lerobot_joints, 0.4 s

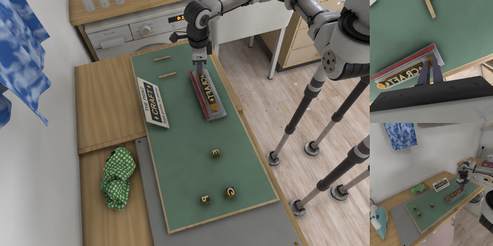R joints 96 92 -83 117 -86 95 36, 583 -266 934, 0 0 -100, -25 -97 0, 9. Torso joints 628. Base. Camera 760 387 1624, -7 -53 -84, -96 26 -8
{"j1.pos": 96.3, "j2.pos": 91.7, "j3.pos": -83.5, "j4.pos": 116.9, "j5.pos": -85.5, "j6.pos": 95.1, "j7.pos": 35.5, "grip.pos": 8, "t1.pos": 628.1, "forward.pos": 0.0, "left.pos": 0.0, "turn_left.pos": 0.0}

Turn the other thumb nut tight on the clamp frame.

{"j1.pos": 96.4, "j2.pos": 93.1, "j3.pos": -84.2, "j4.pos": 116.9, "j5.pos": -84.7, "j6.pos": 93.7, "j7.pos": 89.0, "grip.pos": 9, "t1.pos": 625.6, "forward.pos": 0.0, "left.pos": 0.0, "turn_left.pos": 0.0}
